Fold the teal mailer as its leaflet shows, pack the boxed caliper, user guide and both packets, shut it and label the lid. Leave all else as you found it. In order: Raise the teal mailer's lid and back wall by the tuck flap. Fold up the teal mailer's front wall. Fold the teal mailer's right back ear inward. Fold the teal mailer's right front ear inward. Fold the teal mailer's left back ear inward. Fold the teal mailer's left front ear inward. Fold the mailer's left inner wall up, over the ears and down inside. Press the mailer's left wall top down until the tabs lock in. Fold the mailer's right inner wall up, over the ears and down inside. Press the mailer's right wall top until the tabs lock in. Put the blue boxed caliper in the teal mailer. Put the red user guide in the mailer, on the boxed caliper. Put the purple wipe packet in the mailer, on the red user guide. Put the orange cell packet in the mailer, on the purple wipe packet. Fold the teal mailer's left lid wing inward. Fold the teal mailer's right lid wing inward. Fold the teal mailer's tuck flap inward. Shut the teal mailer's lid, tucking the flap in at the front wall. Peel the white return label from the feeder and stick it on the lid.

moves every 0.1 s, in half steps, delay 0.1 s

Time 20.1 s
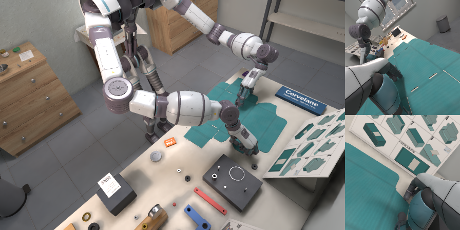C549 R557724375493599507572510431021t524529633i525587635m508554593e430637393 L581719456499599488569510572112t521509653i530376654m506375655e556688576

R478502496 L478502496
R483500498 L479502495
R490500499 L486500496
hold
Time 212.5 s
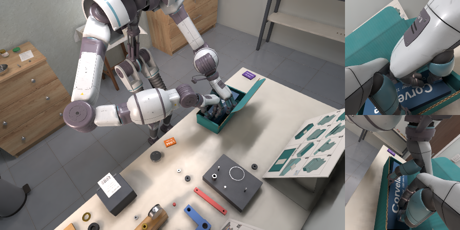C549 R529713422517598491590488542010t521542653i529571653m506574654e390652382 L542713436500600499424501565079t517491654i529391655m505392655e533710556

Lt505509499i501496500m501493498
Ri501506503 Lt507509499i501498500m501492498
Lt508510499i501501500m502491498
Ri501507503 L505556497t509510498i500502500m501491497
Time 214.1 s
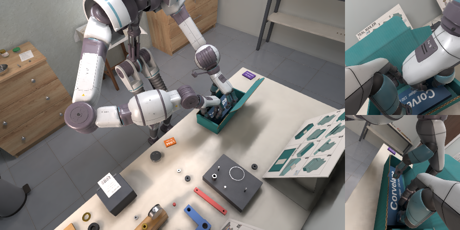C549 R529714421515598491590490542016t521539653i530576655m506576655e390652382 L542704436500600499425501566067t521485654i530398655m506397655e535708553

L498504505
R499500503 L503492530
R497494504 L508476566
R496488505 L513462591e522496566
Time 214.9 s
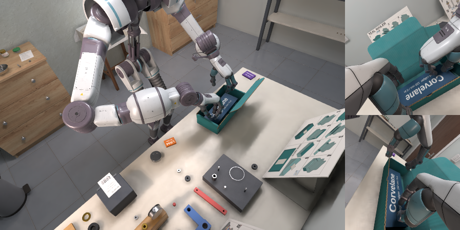C549 R528710422516598491590489542013t522541653i530575655m506575654e389651381 L545695458500600498425502566070t521487653i530397655m506397655e540707570

R479446502 L538500575503520501500e520476601
R466456491 L541498560503528501500e525466598
R450476479 L541504551501534502500
R446482468 L544502544501538502500
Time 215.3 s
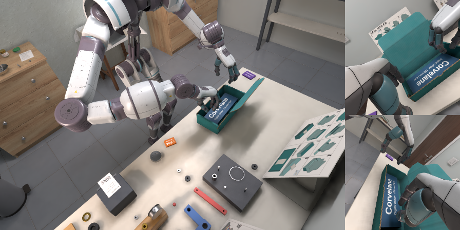C549 R523699422516598491590490543012t521541653i530574655m506575654e384645380 L553694475500600499435501576070t521487653i530397655m506397655e544702591

R444488467 L542502541501538502500
R444488464 L541502539500538500500
R443488465 L540502540500538500500
R443488465 L542502541500538500500
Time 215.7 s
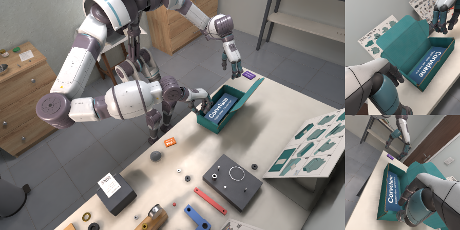C549 R511695415516598491590489542012t521541653i530574655m506575654e370637381 L562694484500600500459500591070t521487653i530397655m506397655e549692610

R443486465 L542506541501536502500
R461488473 L531506529501526502500
R484496488 L516504512
hold
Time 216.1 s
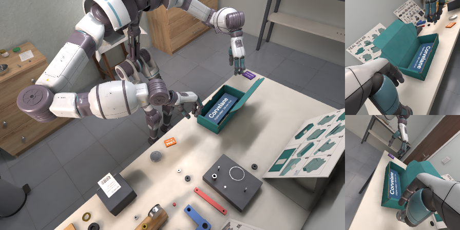C549 R500691408516598491590489542012t521541653i530574655m506574654e358628383 L570694492500600500483500599070t521487653i530397655m506397655e553681622

R502504499
hold
L498500501
hold
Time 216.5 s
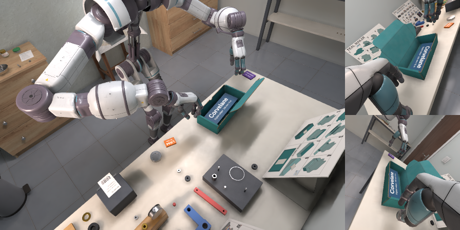C549 R500692408516598491590490543012t521541653i530574655m506574654e358628383 L571694492500600500484500599070t521487653i530397655m506397655e553681622

R498502501 L496502502
hold
hold
hold
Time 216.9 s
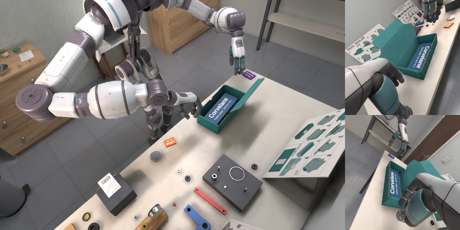C549 R500692408515598491590490542012t521541653i530574655m506574654e358628383 L570694492500600500484500599070t521487653i530397655m506397655e553681622

Ri500501500
Rt499492502i499511503m501494496
Rt499474503i496530504m502481478
Rt500457501i495541501m502478456
Rt501459498i493540495m504489452
Rt501470495i495525494m501498469
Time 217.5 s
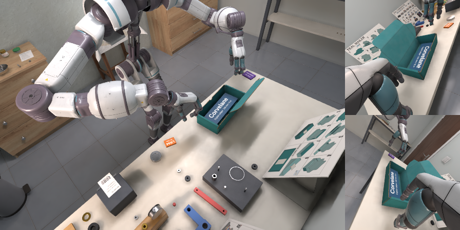C549 R500692408515598491590490542043t521516657i526605659m508554628e358628383 L570694492500600500484500599070t521487653i530397655m506397655e553681622

Rm500502484
Rm500501493
hold
R496498488503504501500t500502501i500497501
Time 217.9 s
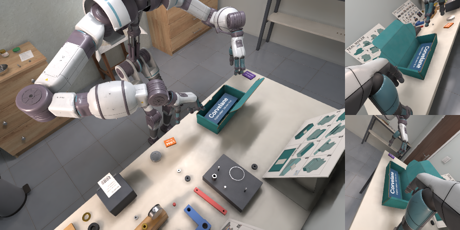C549 R500692408515598491590490542084t521487652i522630653m509554594e358628383 L570694492500600500484500599070t521487653i530397655m506397655e553681622

R482486453503516501500t500503501
R464476417503526501500t500506501i500498500
R456472401504530503500t500504501i500497501
R456476401504532503500t500508501i500493502m500500499
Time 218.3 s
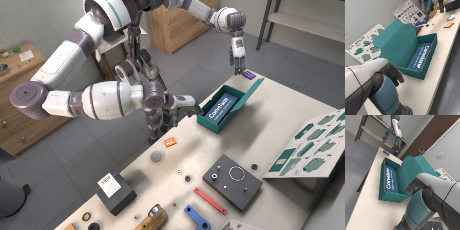C549 R496689399514599491594490533079t522490653i522626654m509554593e353624385 L570694492500600500484500599070t521487653i530397655m506397655e553681623

R460480401504532503500t500501500i500497501m500501500
R462482400503532501500t500503500i500495500
R463482402503530501500t500503499
R463480402503530501500i500497500
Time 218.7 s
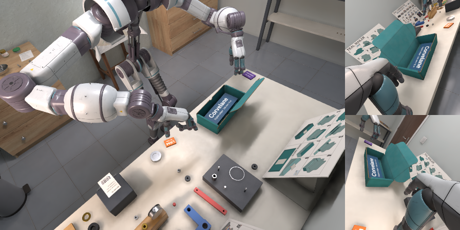C549 R487684377511599492599490509072t522495654i522621655m509555593e344617389 L570694492500600500484500599070t521487653i530397655m506397655e553681623

R463478402504532503500t500504500i500496500
R464480404504532503500t500506501i500493501m500500499
R468486399501530502500t500502500i500501499m500499500
R474492393501530502500t500501500i500500499
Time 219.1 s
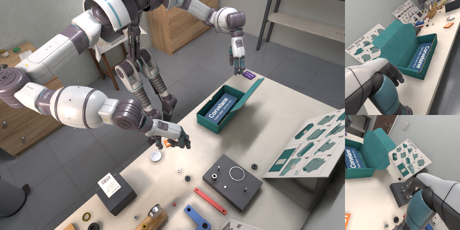C549 R479680356508599493599492486063t522501653i522615655m509555593e340613391 L570694492500600500484500599070t521487653i530397655m506397655e553681623

R481498392504532503500t500506500i500495500m500500499
R482502391504532503500t499500500i500499500m499500500e520506487
R482500394501530502500i499500500e522506486
R482496391501532502500t500497500m500500501
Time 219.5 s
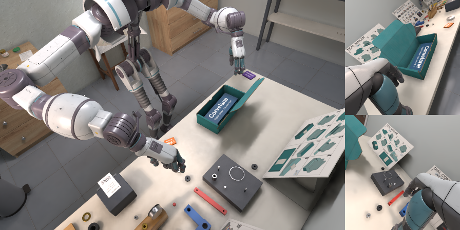C549 R474679334505600495593494464058t522505654i522612655m509554592e343614389 L570694492500600500484500599070t521487653i530397655m506397655e553681622

R485496392501532502500
R491496394501532502500
R491498394502530504500
R491500394502530504500
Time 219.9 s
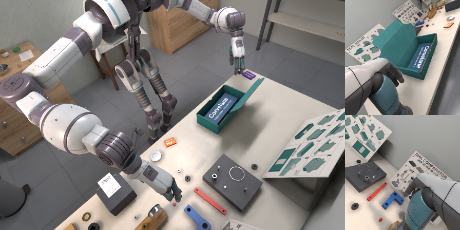C549 R470678311503600497582496443061t521502653i521614655m509554593e350618385 L570694492500600500484500599070t521487653i530397655m506397655e553682622

R487502391501532502500
R482502390499532503500
R479504393499528503500
R477514401499524503500
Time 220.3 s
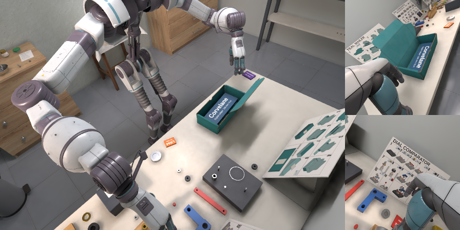C549 R467678287501600500567499426061t521502654i521614655m509554593e362623380 L570694492500600500484500599070t521487653i530397655m506397655e553682622

R472532410499518503500
R470550423499510503500e552514488
R471566443496504502500
R476570460496502500500
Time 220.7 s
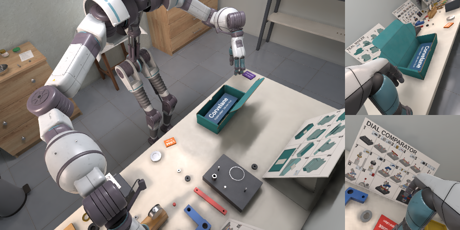C549 R461685268500600502557502418061t521502654i521614655m509554593e374627377 L570695492500600500484500599070t521487653i530397655m506397655e553682622

R488576482
R499570494
R503570501
R499572503
